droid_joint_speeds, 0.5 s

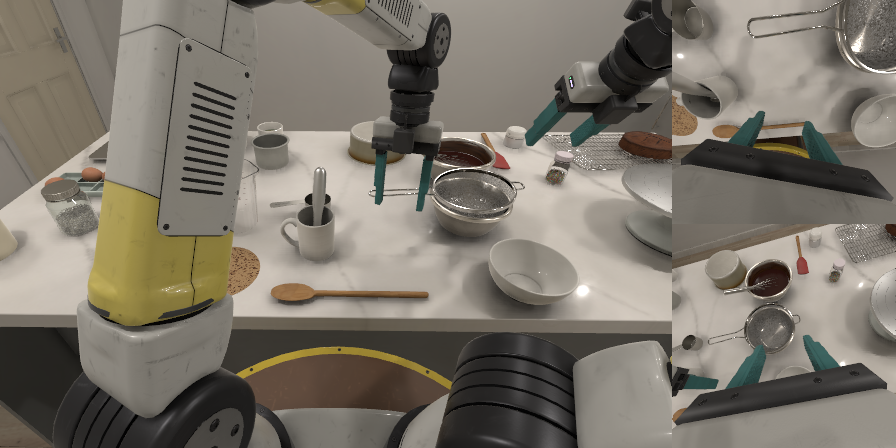R joints -63 -39 -57 117 -51 55 18, 501 -359 275, 57 0 -82, 0 -100 0, 65. L joints -28 29 9 92 -7 73 21, 488 -111 155, -16 2 -99, -33 -94 3, 65. Camera -50 -1 506, 80 1 -60, 1 -100 0

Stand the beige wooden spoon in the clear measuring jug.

[0.00, 0.00, 0.00, 0.00, 0.00, 0.00, 0.00, 0.41, 0.05, -0.16, 0.19, 0.31, -0.20, -0.14, -0.74, 0.41]
